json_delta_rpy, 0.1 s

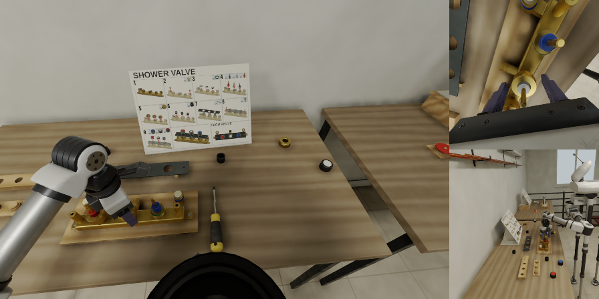R 510 231 73, 0 0 -100, -80 -60 0, 69. Base. Head -6 47. Camera 249 -8 565, 68 -7 -73, -10 -100 0

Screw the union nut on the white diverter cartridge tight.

{"arm": {"rotation": {"roll": 0.0, "pitch": 0.1, "yaw": 6.7}}}
